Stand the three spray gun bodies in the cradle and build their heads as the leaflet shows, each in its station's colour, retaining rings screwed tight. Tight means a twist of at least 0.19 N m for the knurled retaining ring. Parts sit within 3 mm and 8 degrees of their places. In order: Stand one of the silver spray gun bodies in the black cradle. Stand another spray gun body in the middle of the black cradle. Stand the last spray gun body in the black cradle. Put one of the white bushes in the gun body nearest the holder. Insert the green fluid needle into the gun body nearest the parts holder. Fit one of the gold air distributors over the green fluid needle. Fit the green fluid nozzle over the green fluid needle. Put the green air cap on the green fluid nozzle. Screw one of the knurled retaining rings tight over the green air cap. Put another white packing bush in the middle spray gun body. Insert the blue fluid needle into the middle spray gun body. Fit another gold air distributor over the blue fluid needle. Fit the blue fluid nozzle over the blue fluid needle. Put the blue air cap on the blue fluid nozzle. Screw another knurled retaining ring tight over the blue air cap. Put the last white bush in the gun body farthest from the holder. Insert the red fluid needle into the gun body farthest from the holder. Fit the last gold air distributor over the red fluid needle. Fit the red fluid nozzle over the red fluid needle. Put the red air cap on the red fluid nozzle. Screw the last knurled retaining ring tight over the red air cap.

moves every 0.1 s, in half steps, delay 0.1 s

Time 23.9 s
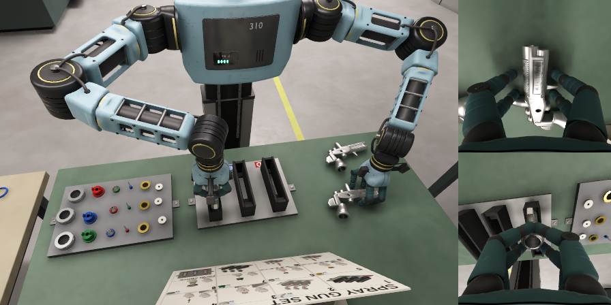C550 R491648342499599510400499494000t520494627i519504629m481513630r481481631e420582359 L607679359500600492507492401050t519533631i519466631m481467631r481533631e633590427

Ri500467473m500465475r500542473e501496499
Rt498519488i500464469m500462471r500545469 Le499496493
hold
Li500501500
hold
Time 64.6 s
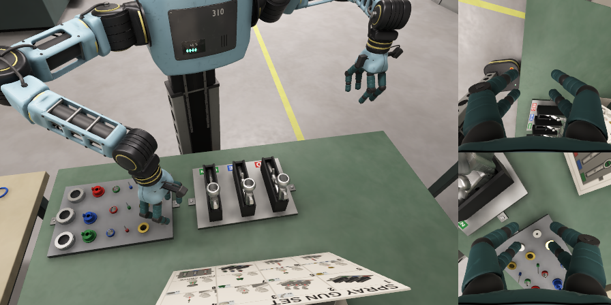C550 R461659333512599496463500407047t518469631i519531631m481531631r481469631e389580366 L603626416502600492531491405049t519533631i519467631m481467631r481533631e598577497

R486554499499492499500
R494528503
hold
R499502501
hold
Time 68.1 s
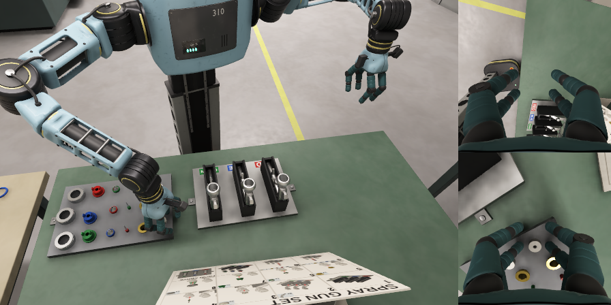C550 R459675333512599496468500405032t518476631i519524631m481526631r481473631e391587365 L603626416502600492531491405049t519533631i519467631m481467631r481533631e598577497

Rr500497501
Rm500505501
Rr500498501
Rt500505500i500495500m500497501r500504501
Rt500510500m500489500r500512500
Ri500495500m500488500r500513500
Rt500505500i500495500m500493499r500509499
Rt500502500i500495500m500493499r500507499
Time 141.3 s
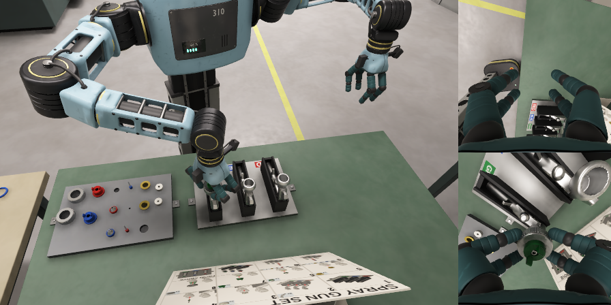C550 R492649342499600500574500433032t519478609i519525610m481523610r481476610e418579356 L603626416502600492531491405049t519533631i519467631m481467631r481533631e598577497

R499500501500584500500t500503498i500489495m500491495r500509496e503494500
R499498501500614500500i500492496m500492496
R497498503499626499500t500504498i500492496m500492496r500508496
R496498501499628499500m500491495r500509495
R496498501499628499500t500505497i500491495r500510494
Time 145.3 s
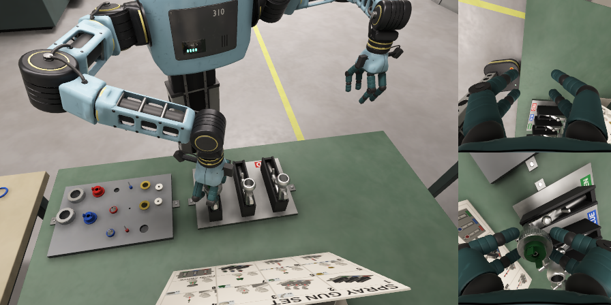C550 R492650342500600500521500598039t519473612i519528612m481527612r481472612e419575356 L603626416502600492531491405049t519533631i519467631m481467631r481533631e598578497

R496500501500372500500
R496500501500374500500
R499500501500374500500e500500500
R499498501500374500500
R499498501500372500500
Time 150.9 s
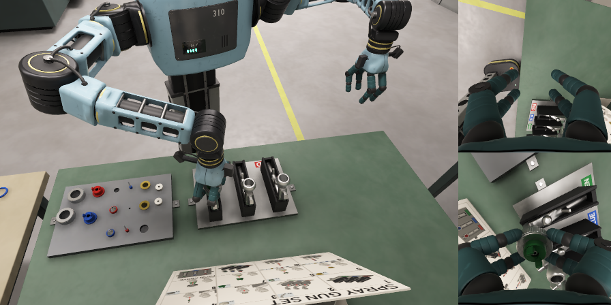C550 R492650342500600500538500593029t519478608i519522609m481520609r481480608e419576356 L603626416502600492531491405049t519533631i519467631m481467631r481533631e598578497

R497498503500544500500
R496498501500514500500
hold
hold
hold
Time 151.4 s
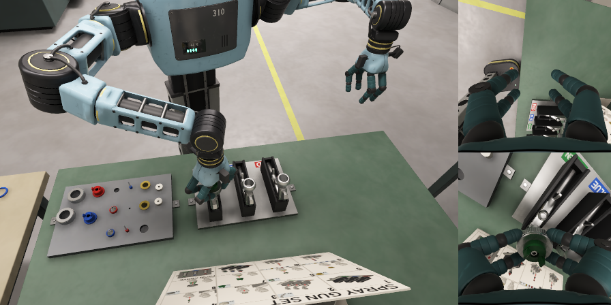C550 R492650342500600500569500572029t519478608i519522609m481520609r481480608e419575356 L603626416502600492531491405049t519533631i519467631m481467631r481533631e598577497

hold
Rt500502499i500496498m500495498r500505497
R497498503500502500500t500499500i500499500m500500501r500499500
Rt500498500i500502500m500502500r500498500
Rt500498501i500503501m500504500r500497500
Rt500497504i500505503m500506503r500494503
R497498500500494500500t500496504i500505503m500507503r500494503
R497498500500456500500i500503503m500505503r500494504
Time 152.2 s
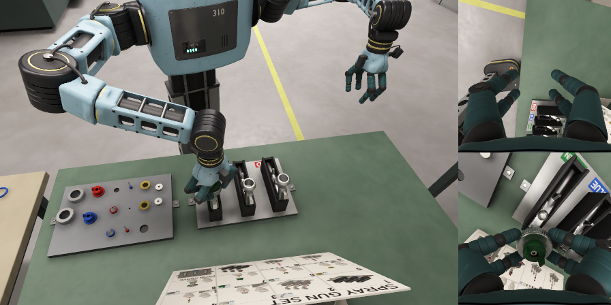C550 R492650342500600500570500571035t519474610i519525610m481524610r481476609e419575356 L603626416502600492531491405049t519533631i519467631m481467631r481533631e598577497

R497500500500414500500t500499500i500501501m500502501r500498501
R499500501499384499500
R497500503499372499500t500501499e500500500
R497500503500370500500
R496498501500368500500
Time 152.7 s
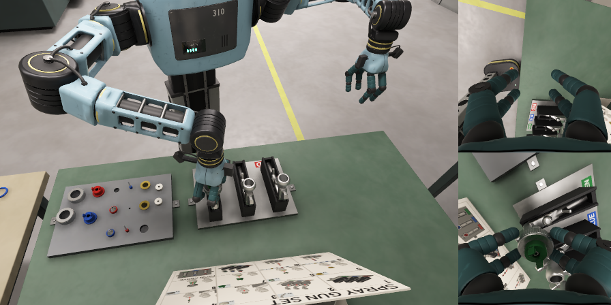C550 R492650342500600500517500598040t519472612i519528612m481528612r481472612e418576356 L603626416502600492531491405049t519533631i519467631m481467631r481533631e598578497

R497500500500368500500
R497500500500368500500
R499500501500368500500
R499498501499368499500e500500500
R497498503499370499500
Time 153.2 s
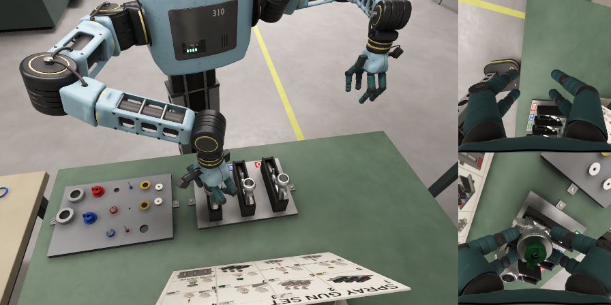C550 R492650342500600500427499568039t519473612i519528612m481528612r481472612e419577356 L603626416502600492531491405049t519533631i519467631m481467631r481533631e598578497

R496498501499370499500
R497498503500370500500
R499500501500368500500
R499500501500368500500
R497500500500368500500e503498500
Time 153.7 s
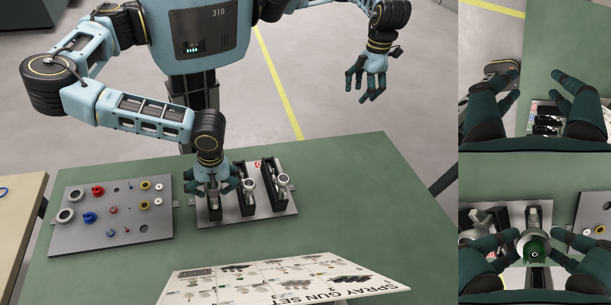C550 R492650342500600500403500476039t519473612i519528612m481528612r481472612e418578356 L603626416502600492531491405049t519533631i519467631m481467631r481533631e598577497

R497498500500368500500
R497498500500368500500
R497498503501370499500
R497500503501370499500
R496500501500370500500
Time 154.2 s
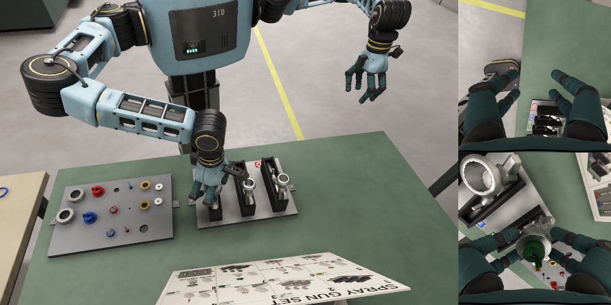C550 R492650342500600500468500405039t519473612i519528612m481528612r481473612e418578356 L603626416502600492531491405049t519533631i519467631m481467631r481533631e598578497

R497500500500368500500e500500500
R497500500500368500500
R499498501500376500500
R499500501500412500500
hold
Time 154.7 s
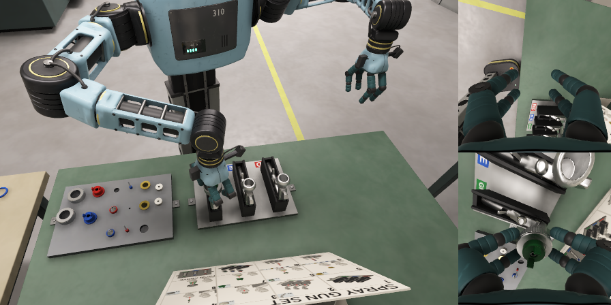C550 R492650342500600500561500421039t519473612i519528612m481528612r481473612e418578356 L603626416502600492531491405049t519533631i519467631m481467631r481533631e598578497

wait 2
R497498503
Rt500504497i500497497m500497497r500503497
Rt500501500i500499500m500499500r500501500
R497498500500502500500t500504499i500494498m500494498r500506498
Rt500503499i500497498m500497498r500504499
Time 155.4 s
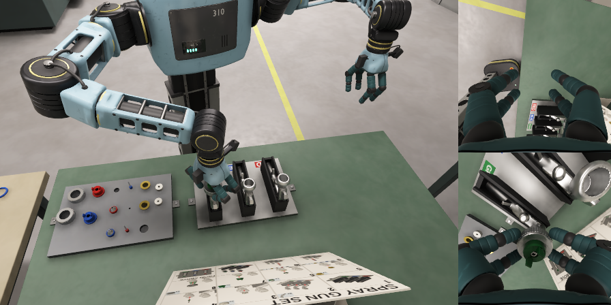C550 R492650342500600500575500434036t519475610i519527611m481526611r481474611e418579356 L603626416502600492531491405049t519533631i519467631m481467631r481533631e598578497

Rt500499500i500498498m500498498r500502498
Ri500502500m500496499r500504499
R499500501500508500500t500501499i500498499m500495498r500505498
R497500503500544500500t500505497i500493497m500491496r500509496
R497500503500584500500t500506497i500491496
R497500503499614499500m500493496e500496500
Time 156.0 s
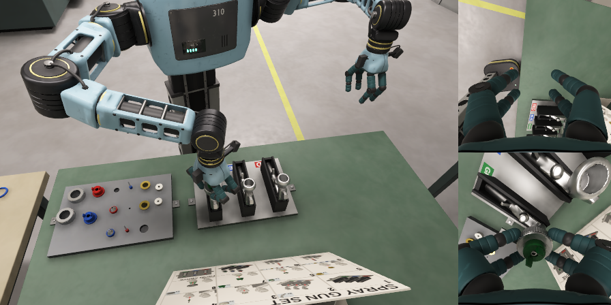C550 R492650342499600500569500428032t519476610i519524610m481521609r481480609e418579356 L603626416502600492531491405049t519533631i519467631m481467631r481533631e598578497

R499498501499626499500t500505498i500492496m500493496r500507496
R497498500499628499500t500506497i500491495m500492495r500509495
R497498500500628500500i500490495m500491494r500510494
R497498500500628500500e503496500
R499498501500628500500
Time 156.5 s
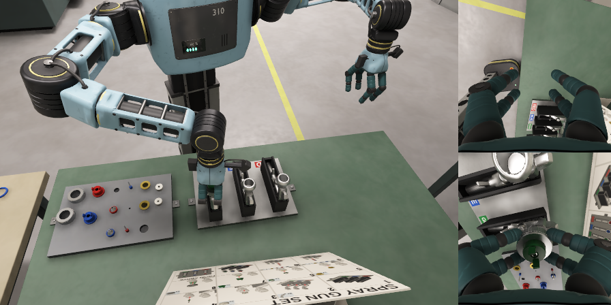C550 R492650342500600500486500401030t519477609i519523609m481520608r481480609e418578356 L603626416502600492531491405049t519533631i519467631m481467631r481533631e598577497

R499498501500630500500
R497498500500630500500
R497498500500628500500
R496498501500628500500e503494500
R496498501500628500500
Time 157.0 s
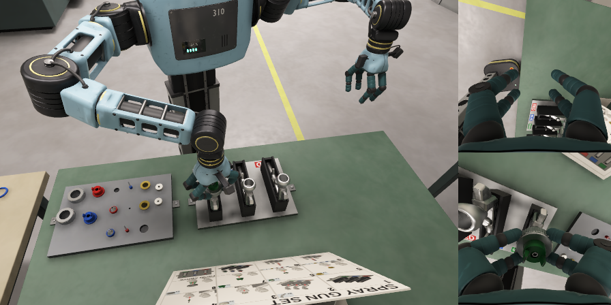C550 R492650342500600500410500456029t519477609i519522609m481520608r481480608e418578356 L603626416502600492531491405049t519533631i519467631m481467631r481533631e598577497

R497498500500628500500
R497498500500628500500
R497498500500628500500
R496498501500630500500
R497498503500630500500e503492500
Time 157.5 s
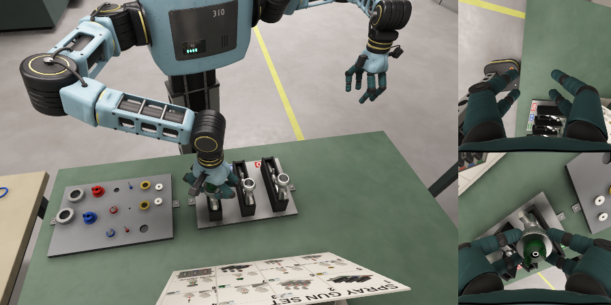C550 R492650342500600500413500549029t519477609i519522609m481520608r481481608e418577356 L603626416502600492531491405049t519533631i519467631m481467631r481533631e598578497

R497498503500628500500i500490494m500491495r500509495
R497498503501628501500
R496498501501628501500
R496498501500628500500
R497498503500628500500t500504498i500492495m500493496r500507496
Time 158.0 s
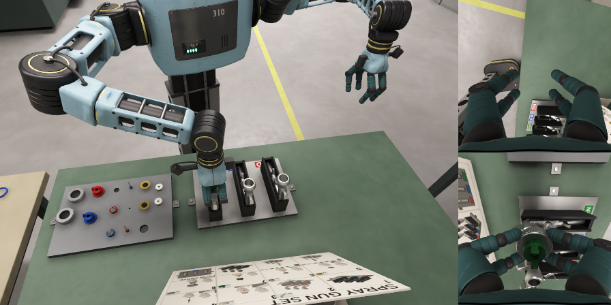C550 R492650342500600500491500600029t519477609i519522609m481519608r481481608e418576356 L603626416502600492531491405049t519533631i519467631m481467631r481533631e598578497

R497498503500622500500t500505497i500490494m500492495r500508495e506490500
R497498503500588500500t500506497m500491495r500509495
Rm500495498r500506497
R491498505500518500500m500499500r500503498
hold
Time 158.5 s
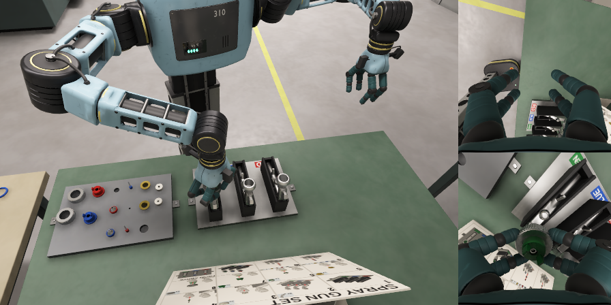C550 R493650342500600500560500580034t519474610i519525609m481514605r481485607e419575356 L604626416502600492531492405049t519533631i519467631m481467631r481533631e598577497

Ri500487493m500499501r500501499
Rt500508496i500488493r500500499
Rt500504498i500494497m500499500
Rt500500501i500500501m500500499r500499500
Rt500499501i500501501m500503499r500497500
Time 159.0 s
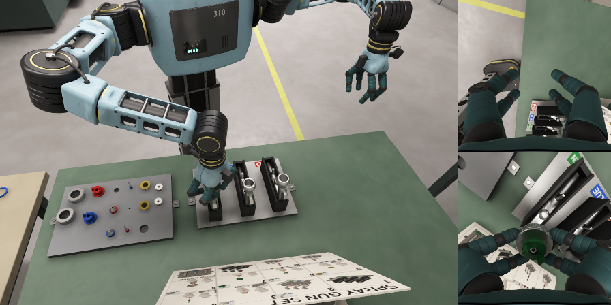C550 R493650342499600500562500579036t519474610i519526610m481515606r481486607e419575356 L603626416502600492531491405049t519533631i519467631m481467631r481533631e598577497

Rt500498502i500502502m500505499r500495500
R491502505t500496504i500504504m500511505r500487504
Rt500495504r500484505
Rt500498501i500502502r500485505
Rt500503497i500498498r500493502
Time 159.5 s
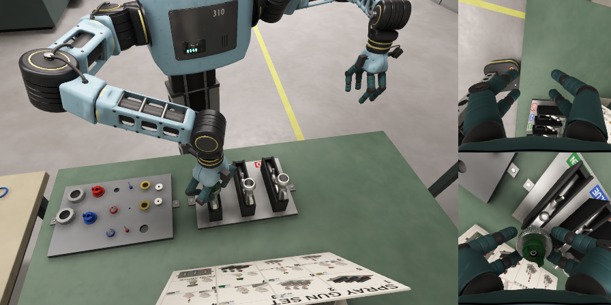C550 R492650342500600500563500578045t519469615i519530614m481525610r481474611e419575356 L603626416502600492531491405049t519533631i519467631m481467631r481533631e598577497

R500494500r500499501
R500484500m500501501
R499462501m500501501
R497440503
R497424503
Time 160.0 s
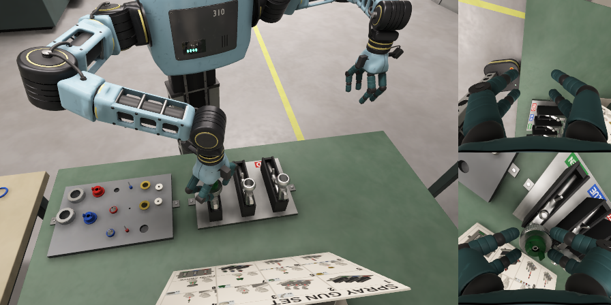C550 R492647342500600500563500578039t519473612i519527612m481527611r481472612e419574356 L603626416502600492531491405049t519533631i519467631m481467631r481533631e598578497

R496418501
R497430500
R497450500
R499470501
hold
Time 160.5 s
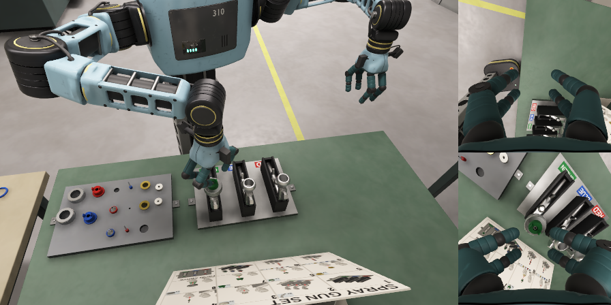C550 R492632342500600500563500578039t519473612i519527612m481527612r481472612e417568357 L603626416502600492531491405049t519533631i519467631m481467631r481533631e598578497

hold
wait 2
Rt500499501i500501501m500501501
Rt500493508i500507508m500507508r500494507
Rt500481517i500520517m500520517r500481517
Rt500469518i500531518m500532518r500469518
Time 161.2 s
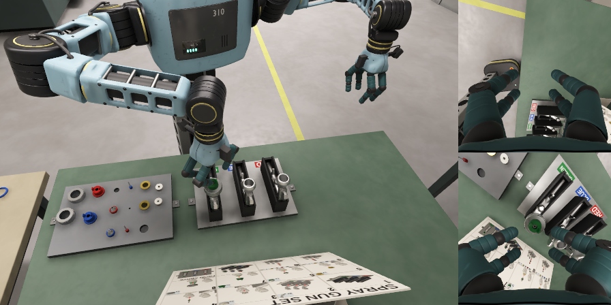C550 R492631342500600500563500578047t519468617i519531616m481531616r481469616e417568357 L603626416502600492531491405049t519533631i519467631m481467631r481533631e598578497

Rt500470511i500527513m500527513r500472513
Ri500517505m500517505r500483505
Ri500511500m500511500r500489500
hold
hold
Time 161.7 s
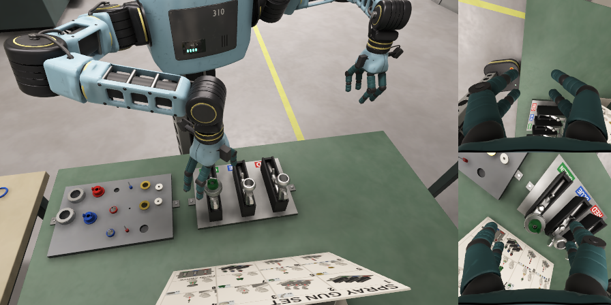C550 R492631342500600500563500578112t519435631i519563632m481563632r481437632e417568357 L603626416502600492531491405049t519533631i519467631m481467631r481533631e598578497

R492500500500492500500t500508500i500492500m500491500r500508500
R486500499500482500500t500511500i500488500m500488500r500512500
R473498500500462500500t500511500i500488500m500488500r500512500
R462498502499444501500t500510499i500489499m500489499r500511499
R448498501500422503500t500510500i500489500m500489500r500511500
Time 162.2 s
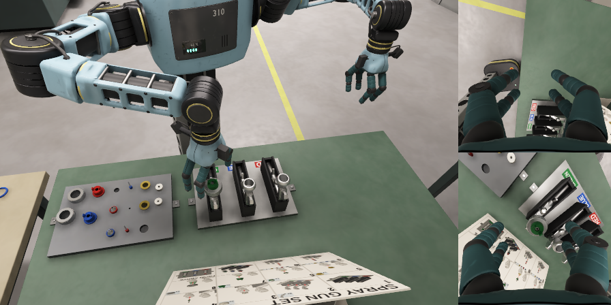C550 R489631342500600500551500586091t519446632i519553631m481554631r481447631e415568357 L603626416502600492531491405049t519533631i519467631m481467631r481533631e598578497

R436500501500404506500t500511500i500489500m500489500r500511500
R429502502500390506500t500511500i500488500m500488500r500512500
R428506503500382506500t500511500i500489500m500489500r500511500e441504518
R430512503498378504500t500511500i500489500m500488500r500511500
R435518505497376505500t500512500i500488500m500488500r500512500
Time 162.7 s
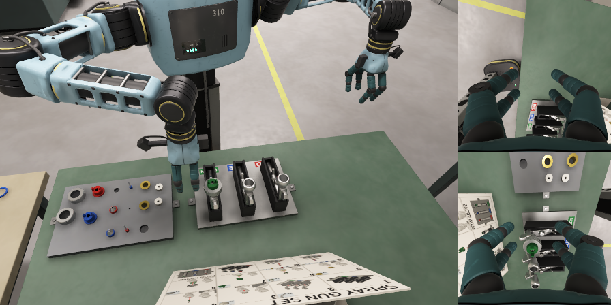C550 R476632342497600498477502597059t519463631i519538631m481538631r481463631e404570360 L603626416502600492531491405049t519533631i519467631m481467631r481533631e598578497

R439524506497376505500t500511500i500488500m500488500r500511500
R444530507496376504500t500509498i500487497m500487497r500513497
R450536507496378504500t500504500i500496500m500496500r500504500
R454542509494378503500t500510497i500486496m500486496r500514496e452520527
R460550512496378501500t500499501i500501501m500501501r500499501e453516528
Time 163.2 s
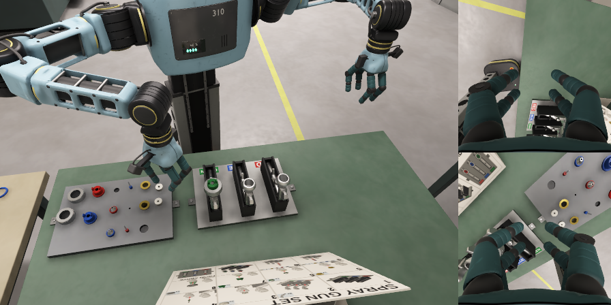C550 R464638343499600493408502540031t519476631i519523630m481523630r481477630e391574365 L603626416502600492531491405049t519533631i519467631m481467631r481533631e598578497

R464556514494376500500
R468562512494376500500t500495501
R471566513493378498500
R474572513494380500500
R475574514494386500500i500501500m500501500
